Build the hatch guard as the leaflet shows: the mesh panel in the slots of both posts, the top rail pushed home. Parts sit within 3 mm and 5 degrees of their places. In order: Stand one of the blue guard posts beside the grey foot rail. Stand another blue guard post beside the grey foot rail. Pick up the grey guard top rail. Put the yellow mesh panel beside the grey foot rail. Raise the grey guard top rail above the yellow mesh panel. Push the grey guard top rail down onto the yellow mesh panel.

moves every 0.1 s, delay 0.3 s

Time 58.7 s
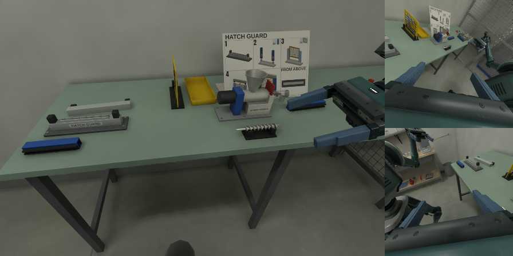C540 R557555320408539502502501600110e626575259 L434533297578538550561472426110e381578236

hold
B501499500
B503497499
B506493498
B509489496
B512485495
B514482494
B517480493
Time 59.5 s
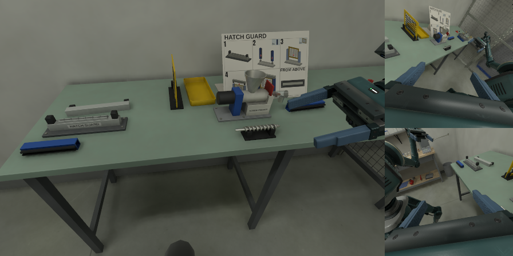C540 R557555320408539502502501600110e627575260 L434533297578538550561472426110e382578237

B520476492
B522473491
B524470491
B526468490
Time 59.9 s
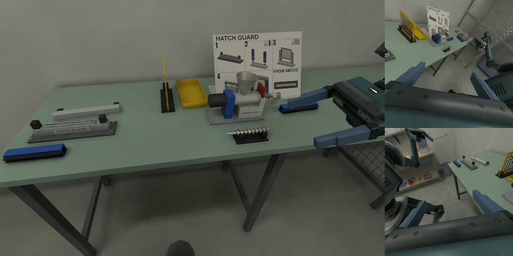C540 R557555320408539502502501600110e628575260 L434533297578538550561472426110e382578237

B528466489
B529465488
B531462487
B532461487
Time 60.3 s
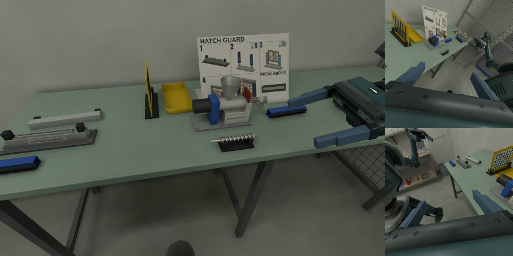C540 R557555320408539502502501600110e628575260 L434533297578538550561472426110e382578238

B533460487
B533460487
B533459487
B533459487
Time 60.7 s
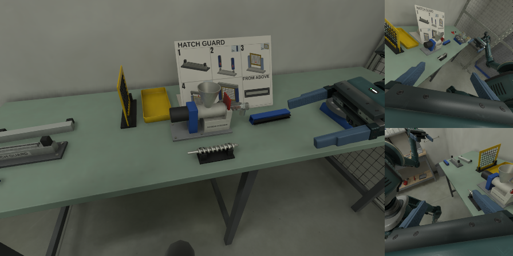C540 R557555320408539502502501600110e628575260 L434533297578538550561472426110e382578238

B533459487
B533460487
B532461487
B531463487
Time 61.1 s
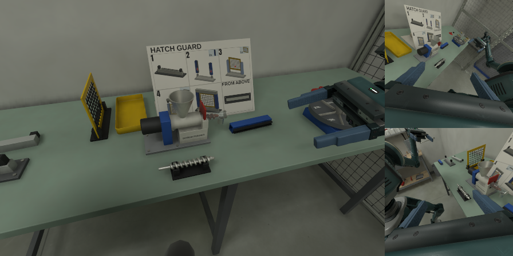C540 R557555320408539502502501600110e629575260 L434533297578538550561472426110e383578238

B530464488
B528466489
B526468490
B524470490
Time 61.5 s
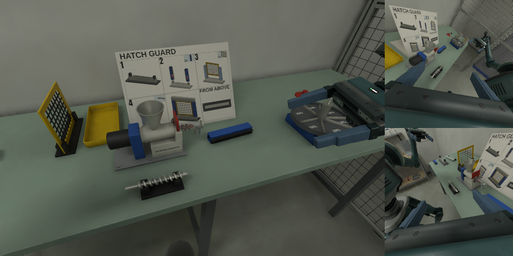C540 R557555320408539502502501600110e628575260 L434533297578538550561472426110e382578238

B522473491
B520476492
B518479493
B515482494
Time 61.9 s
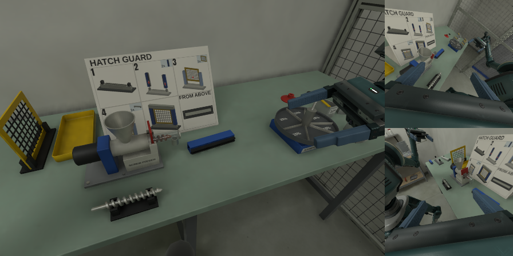C540 R557555320408539501502501600110e628575260 L434533297578538550561472426110e382578237

B512485495
B509488496
B507492497
B504496499
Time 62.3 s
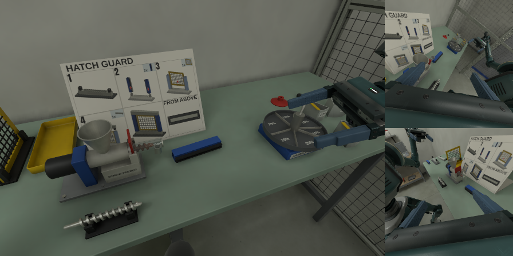C540 R557555320408539501502501600110e627575259 L434533297578538550561472426110e381578236

hold
hold
hold
hold
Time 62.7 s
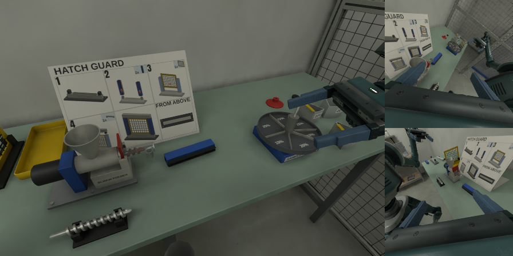C540 R557555320408539501502501600110e626575259 L434533297578538550561472426110e380578235

hold
R498502503496503499460
R496505506492506498500
R494508508488509498500
R493509510486511497500
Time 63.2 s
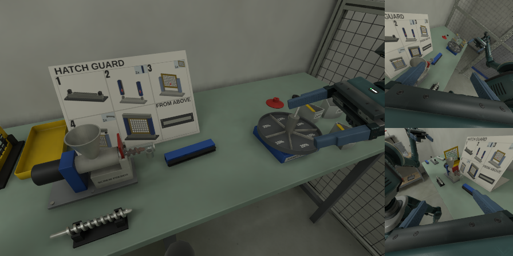C540 R557555320408539502502502600110e627574259 L434533297578538550561472426110e381578236

R493510512485512497500
R493510513485512497500
R493511513485512497500
R493511513485512497500
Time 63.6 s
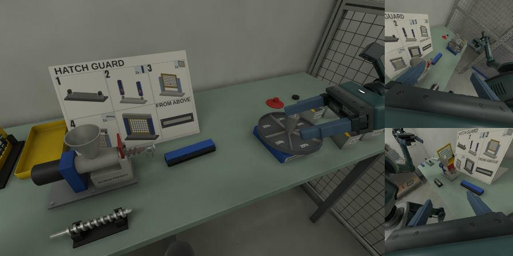C540 R554558324410543506516519597074e628572260 L434533297578538550561472426110e381578236

R493510513485512497500
R493510513485512497500
R492510514484512497500
R492510514484512497500
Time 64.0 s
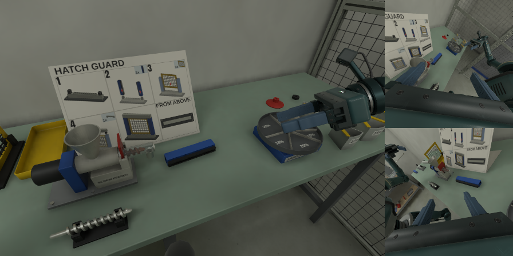C540 R551563329414549511533538586070e627570263 L434533297578538550561472426110e381578236

R492510514485512497500
R493511513485512497500
R493511513485512497500
R492511514484512497500
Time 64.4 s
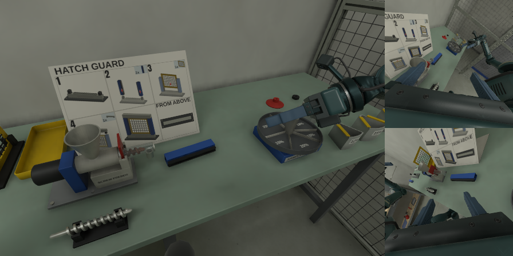C540 R548567335418556514549554568070e625569268 L434533297578538550561472426110e381578236

R492511514484512497500
R492511513485511496500
R492511512485512496500
R492510513485512497500
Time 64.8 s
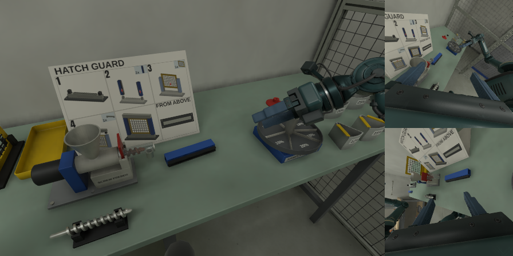C540 R545572340423562514561565545070e622569275 L434533297578538550561472426110e381578236

R493510512485512497500
R492511512485512497500
R492511512485512497500
R492511512485511497500
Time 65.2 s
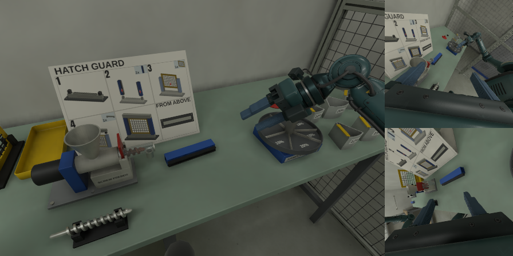C540 R542576346429569512570569519070e617568282 L434533297578538550561472426110e381578236

R492511511484511497500
R491512510484512497500
R491511510485512497500
R492511510485512497500
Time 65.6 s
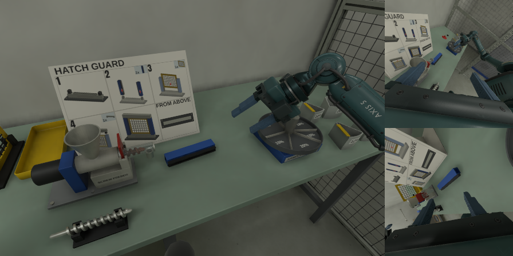C540 R538581351434574507574567492070e611568288 L434533297578538550561472426110e381578236

R492511509485512496500
R492512508485512496500
R491511508485512497500
R491511507484511497500
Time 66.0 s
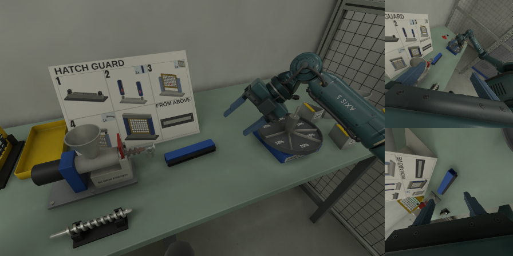C540 R535586355438578501573558464070e605567294 L434533297578538550561472426110e381578236

R491511506484511497500
R491512506485512497500
R491512505485512497500
R490512504485512497500
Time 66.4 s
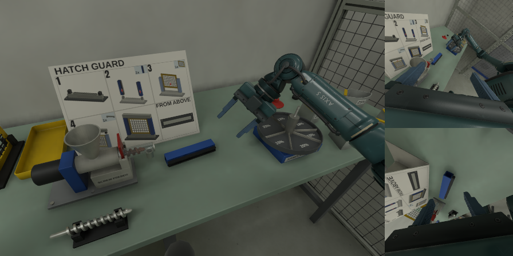C540 R531590358441581493567544441070e598566299 L434533297578538550561472426110e381578236

R490511503485511497500
R491512502485511496500
R491512501485511496500
R491511500486511497500
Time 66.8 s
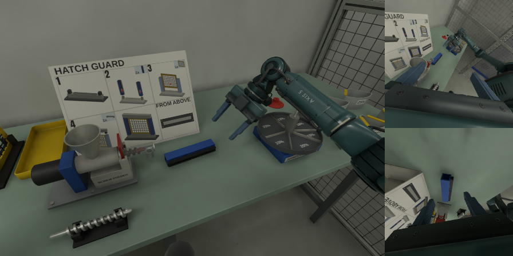C540 R527595360443581485557526422070e591565303 L434533297578538550561472426110e381578236

R492509500489509498500
R495507500492507498500
R498504500
hold
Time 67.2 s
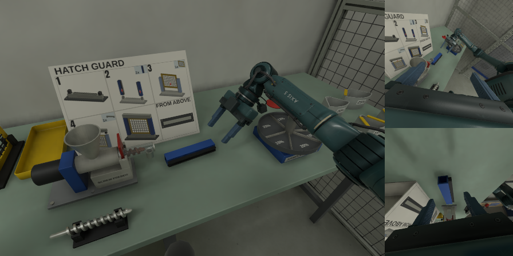C540 R524600360444579477544505410070e584565305 L434533297578538550561472426110e381578236

R500500500500500500500
hold
R499501500
R494507500500499500500
R489513499500498499500
R486517498501498499500
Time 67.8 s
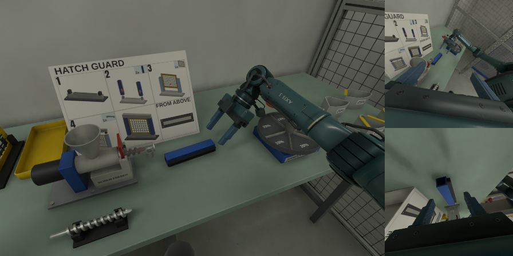C540 R523602360444579475540500408070e583565305 L434533297578538550561472426110e381578236

R486519497
R486520495
R487519495
R488517495
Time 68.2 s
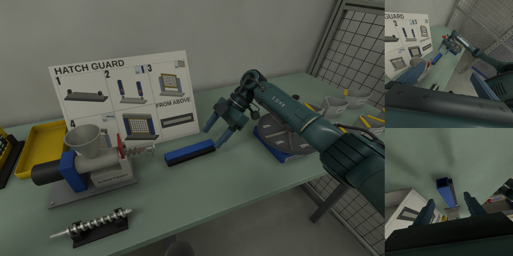C540 R518607360445580475542500409070e579567306 L434533297578538550561472426110e381578236

R490514495
R494509497
hold
hold
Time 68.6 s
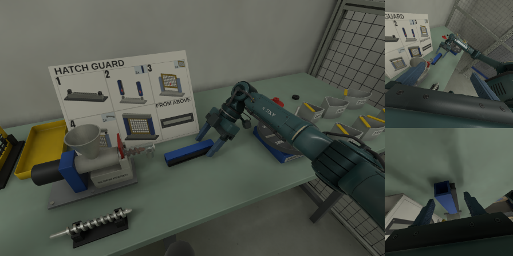C540 R513615358445580475542500409070e577571305 L434533297578538550561472426110e381578236

hold
R501499500500500499460
R501499500500500499460
R500500500500500500460
R500501500500500500460
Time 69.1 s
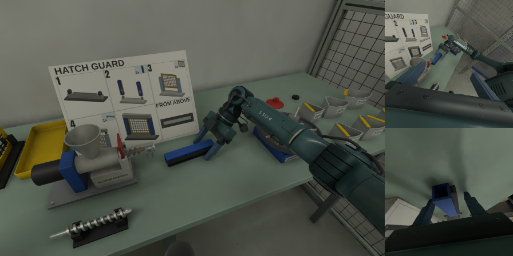C540 R512616357445580475542500409070e577571305 L434533297578538550561472426110e381578236

R500500500500500500460
R500500500500500500460
R500500500500500500490
R500500500500500500490
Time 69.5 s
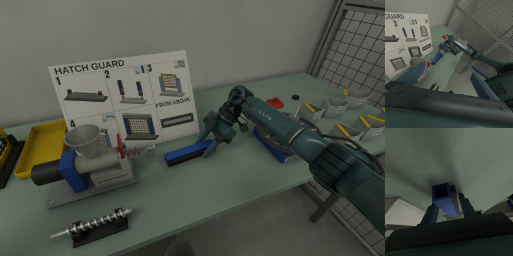C540 R512616357446580475542500409040e577571305 L434533297578538550561472426110e381578236

R500492500500500500490
R500478500e501496502
R500463500
R500453500
R500449501
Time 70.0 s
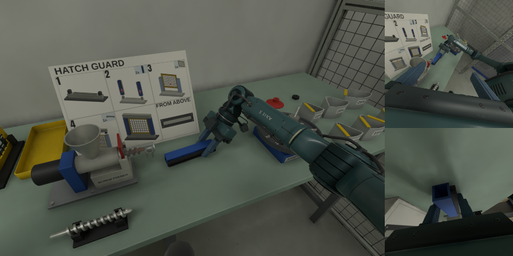C540 R512614357446580475542500409040e577570305 L434533297578538550561472426110e381578235

R500447502
R501448502
R502448502
R502449503499499501500
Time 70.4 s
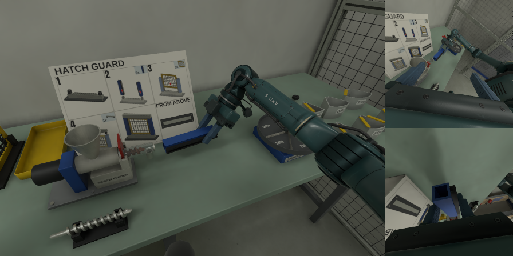C540 R512595358446580475542500409040e579563307 L434533297578538550561472426110e381578236

R503450504
R504450505
R505451506
R505456506e493466503
